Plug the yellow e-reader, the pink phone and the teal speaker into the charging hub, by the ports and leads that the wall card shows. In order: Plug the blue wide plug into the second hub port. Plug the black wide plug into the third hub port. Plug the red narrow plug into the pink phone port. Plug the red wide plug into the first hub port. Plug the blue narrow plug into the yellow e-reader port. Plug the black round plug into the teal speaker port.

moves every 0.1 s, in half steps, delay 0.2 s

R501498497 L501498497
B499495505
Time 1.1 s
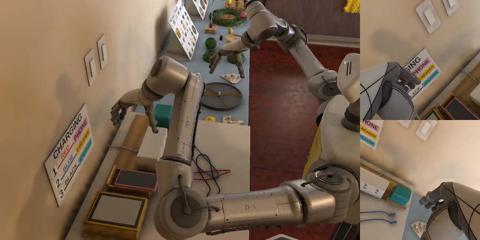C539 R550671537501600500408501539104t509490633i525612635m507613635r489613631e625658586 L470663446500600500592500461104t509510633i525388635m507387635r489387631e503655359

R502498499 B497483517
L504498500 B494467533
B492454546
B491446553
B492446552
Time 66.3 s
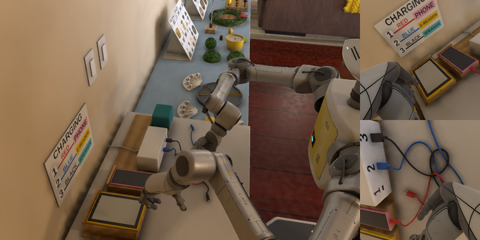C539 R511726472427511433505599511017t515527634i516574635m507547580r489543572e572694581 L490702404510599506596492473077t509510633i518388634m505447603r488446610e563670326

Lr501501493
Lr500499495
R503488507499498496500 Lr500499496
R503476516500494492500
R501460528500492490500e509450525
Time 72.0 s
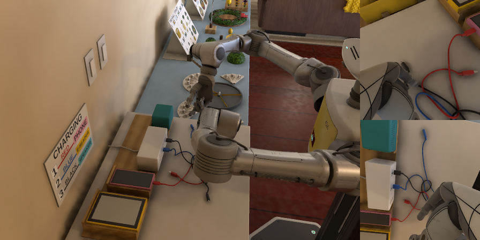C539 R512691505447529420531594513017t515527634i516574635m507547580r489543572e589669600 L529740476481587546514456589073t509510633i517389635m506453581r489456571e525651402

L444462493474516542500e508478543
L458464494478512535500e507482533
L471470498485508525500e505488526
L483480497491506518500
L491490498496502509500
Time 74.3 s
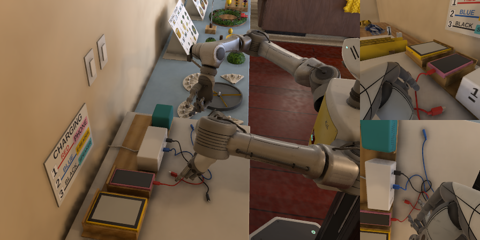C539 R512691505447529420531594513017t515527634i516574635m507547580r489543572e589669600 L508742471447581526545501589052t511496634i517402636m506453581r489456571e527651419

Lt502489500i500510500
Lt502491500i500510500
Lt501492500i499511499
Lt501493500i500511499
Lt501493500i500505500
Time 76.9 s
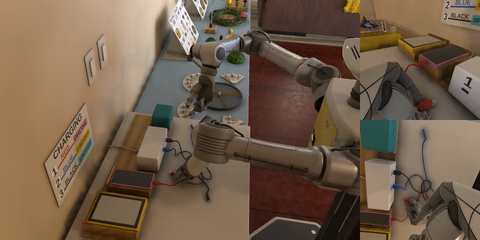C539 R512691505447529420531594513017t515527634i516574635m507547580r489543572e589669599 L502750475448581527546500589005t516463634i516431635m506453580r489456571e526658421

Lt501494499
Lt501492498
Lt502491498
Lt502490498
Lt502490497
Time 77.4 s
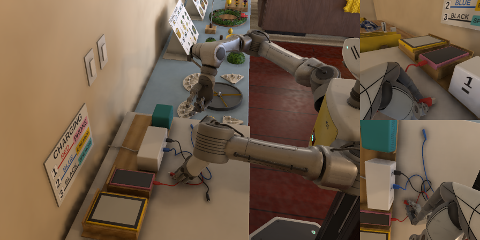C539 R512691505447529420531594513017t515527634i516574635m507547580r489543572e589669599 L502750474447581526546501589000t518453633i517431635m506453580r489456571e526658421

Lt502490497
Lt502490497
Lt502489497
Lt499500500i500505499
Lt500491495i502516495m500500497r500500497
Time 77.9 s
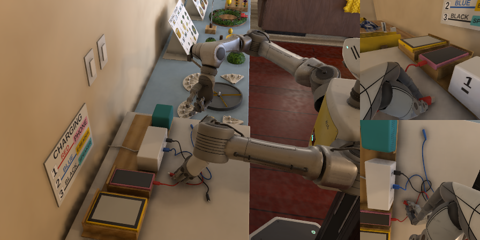C539 R512691505447529420531594513017t515527634i516574635m507547580r489543572e589669599 L502750475447581527546501589000t519450633i516429636m506453580r489456571e526658421

Lt502481490i504526491
Lt503475487i505528489m500500496r500500497
Lt502475488i504526490m500500497r500500497
Lt503476488i503527489m500500497r500500497
R504498499 L500498500t502477488m500500497r500500497
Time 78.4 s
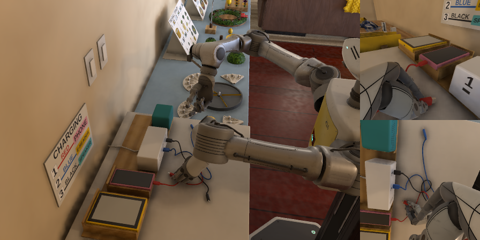C539 R512691505447529420531594513017t515527634i516574635m507547580r489543572e589669599 L501750474447581526546501589000t519450633i521431635m506453576r489456568e526658421

R515494505 L494496503t503476488m500500497r500499497
R527488515 L483492507t502477488m500500497r500499497
R544488526 L472488514t501484493i492518493m500500497r500499497
R554494536 L468484514t500492497i490510496m500500497r500499497
R559498541 L478472510502500500500t501491497m500500497
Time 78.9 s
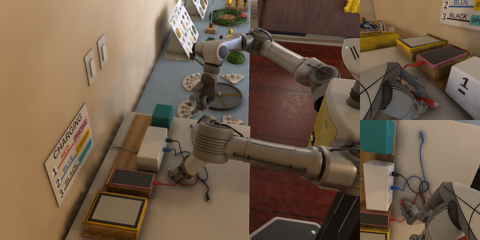C539 R516690507447529420531594513017t515527634i516574635m507547580r489543572e592668601 L499750476448581527546501589000t519450633i528432635m506452572r489455563e526658421

R561498541 L492460502506500499500t500490496m500499498r500499498
R558500538 L501456496516498497500t501489496m500499498r500499499
R551502531 L503460495523496493500t501489496
R539506525 L501464496531496490500t501488495i502513496
R530508519 L501466496534494487500t501489496i502512497
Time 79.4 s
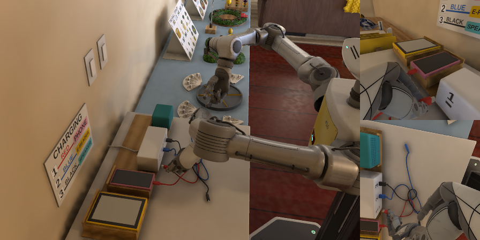C539 R530690518447529420531594513017t515528634i516574635m507547580r489543572e609665609 L495742478449580531545494589000t518452634i516431635m507452568r489454560e526653418

R518506511 L503468495538494486500t501488495i502513496
L506472497538494488500t501488495
L507476497538494488500t501485494i502516495
L510478498538494486500t501487495i502514496
L510480500540494486500t501485494i502516495
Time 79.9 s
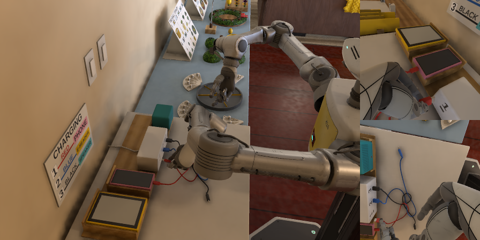C539 R536691522447529420531594513017t515527634i516574635m507547580r489543572e618664612 L496734479454572552538462585000t518452634i516431635m507452567r489454560e526651401

L510484500540494488500t501483493i503519494
L508488500538492488500t502480491i504521492
L508490500538494486500t502477489i504524491
L508494500538494486500t503475488i505526490
L510496500540494488500t503475488
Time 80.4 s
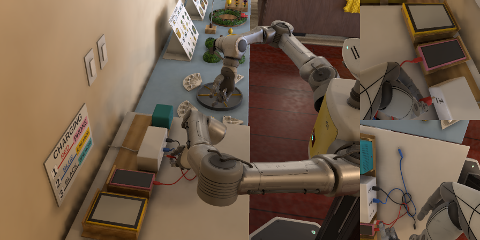C539 R536691521447529420531594513017t515527634i516574635m507547580r489543572e618664612 L498729480458556571526432569000t518452633i517432635m507452567r489454560e527655386

L509500502540494488500t503475488e511536453
L506504501538494488500t503476488i499526489
L506510501538494488500t503476488
L504514501538494488500t504476488i496526488
L500516500535494489500
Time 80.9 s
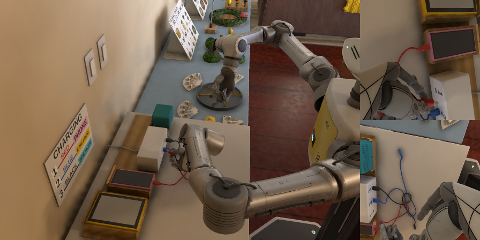C539 R536691522447529420531594513017t515527634i516574635m507547580r489543572e618664612 L500728482458534584514411543000t518451633i527433635m507452567r489454560e529663373

L498518500531496490500i491526488
L496526501525496491500t502477489i486518492
L494532499519498494500t502477489i489521491
L492540500t501479491i499523491e502532502
L490540500504500499500t501477489i505526489
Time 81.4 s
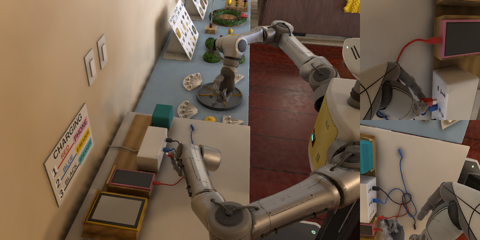C539 R536691521447529420531594513017t515527634i516574635m507547580r489543572e618664612 L499732483456515589503402518000t518451633i518432635m507452567r489454560e533675364

L494526501t500478490i505525490
Lt496486494i502516494
Lt495490496i498511497
Lt495490496
Lt495489495
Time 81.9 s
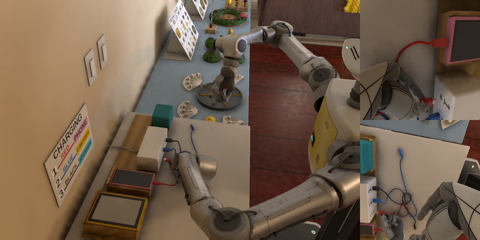C539 R535691521447529420531594513017t515527634i516574635m507547580r489543572e618664612 L497739484456513589503401515000t518453634i519432635m507452567r489454560e533681364

Lt495489495i502512496
R501500496 Lt495489495
Lt495489496
Lt495488496
Lt495488496
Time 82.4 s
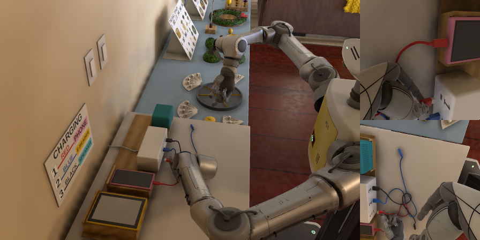C539 R535691521447529420531594513017t515527634i516574635m507547580r489543572e618664612 L497739484456513589503401516000t518454634i518433635m507452567r489454560e533681364

L502498500t495487496
R502498498 Lt495488495
L498500498502500502500t495488495
L494504499507498503500t495488495
L491508498511498504500t495488495
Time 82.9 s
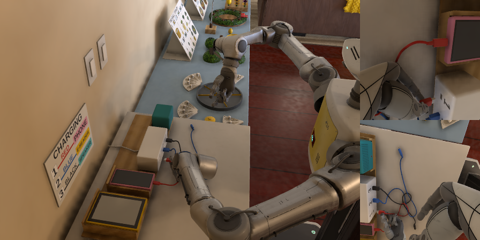C539 R535691521447529420531594513017t515527634i516574635m507547580r489543572e618664612 L497739484456513589503401515000t518454634i518433635m507452567r489454560e533681364

L489508498511498506500t501487496i500510497
L489506498509498504500t501488496
L492500500t501488496
L492498500t501488496
L494496501t501488496
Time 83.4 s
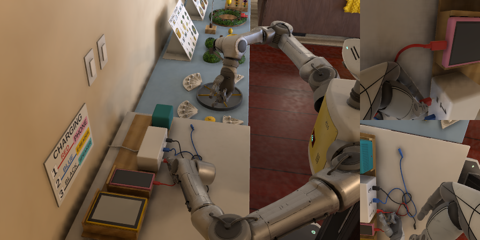C539 R535691521447529420531594514017t515527634i516574635m507547580r489543572e618664612 L494740484455504589506400508000t518453634i517432635m507452567r489454560e534686363

L494498501t501488496
L494498501t501487495i502511497
L494500499t501486494i502513496
Lt502484493i503515495
Lt502482493i503518494
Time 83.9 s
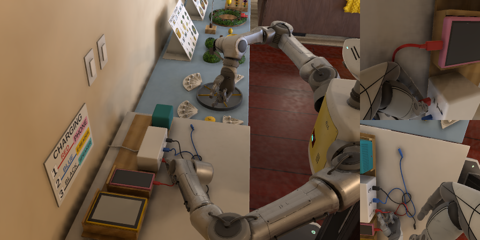C539 R536691521447529420531594513017t515527634i516574635m507547580r489543572e618664612 L493740484455504589506400508000t518451634i517433635m507452567r489454560e534686364

Lt502479491i504521493
Lt503477489i504523491
L500498498t503474487i505526489
L504498497t503474487
L509498496t503474488
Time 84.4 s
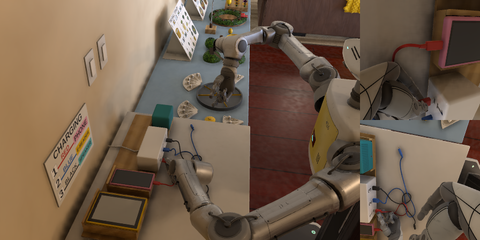C539 R536691521447529420531594513017t515527634i516574635m507547580r489543572e618664612 L493740484455504589505400508000t518451634i517432635m507452567r489454560e534686364

L516494497t503476488i492525489
L516492497t502477489i488522491
Lt501485493i487516494
Lt500492497i492513496
Lt500491496
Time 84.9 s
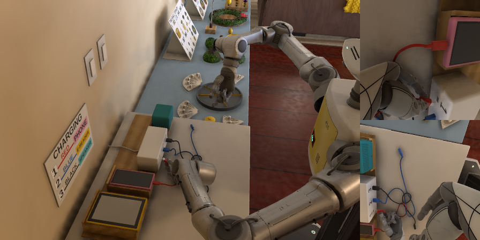C539 R536691521447529420531594513017t515527634i516574635m507547580r489543572e618664612 L495740484455504589506400508000t519449633i521430636m507452567r489454560e535687363

Lt501491497i502514496
Lt501491497
Lt501490497
Lt501490496
Lt501489496
